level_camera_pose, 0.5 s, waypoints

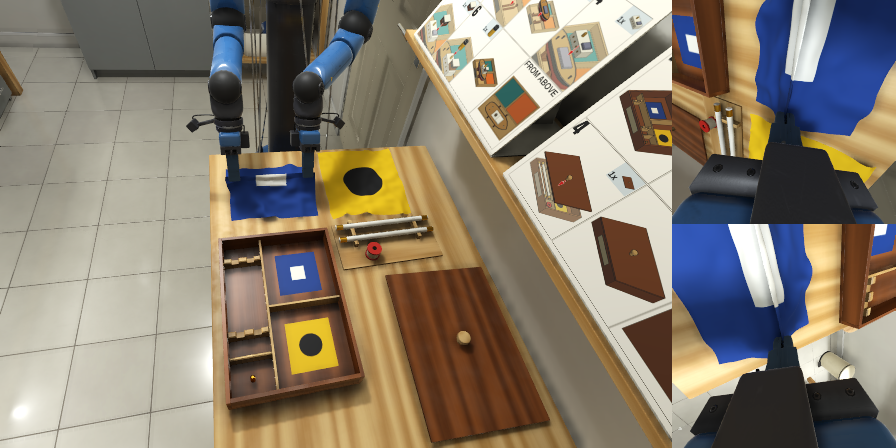R -173 744 703, 8 91 -41, 18 -42 -89, 2. L 19 745 743, 8 91 -41, -17 41 89, 2. Base. Camera 1619, 10 79 61, 99 -13 0
R457686426508591459518458411002 L505686436508591459483541589002 B500500500

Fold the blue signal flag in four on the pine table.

R457674420514571431514429431000 L506674429514571431487570570005
